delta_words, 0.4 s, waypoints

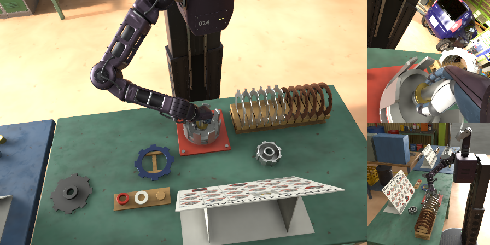R 19 847 595, 4 100 -4, 80 0 60, 42, tips 13 11 105, 20 66 105, 5 66 106, -8 35 48, -18 34 43. Base. Camera 912, -5 81 58, 100 6 0

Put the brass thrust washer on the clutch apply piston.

R down 2 tipaway 0 close 14t501503500i500499500m500498500r500500500l500500500 B500500500
